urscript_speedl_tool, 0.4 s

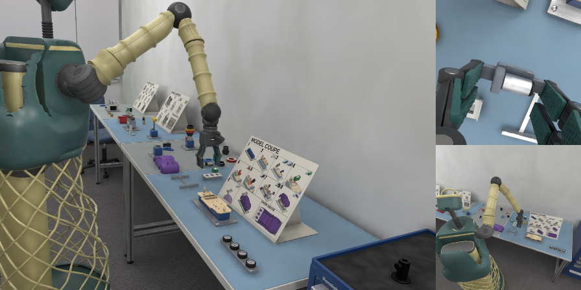R -14 500 1529, 0 100 1, -89 0 -45, 68. Base. Camera 1472, 1 26 97, 100 -6 0

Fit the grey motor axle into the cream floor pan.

speedl(in_tool([0.163, 0.099, -0.002, -0.01, 0.01, 0.04]), a=5)
rq_move(127)
set_base([0.000, 0.000, 0.000])
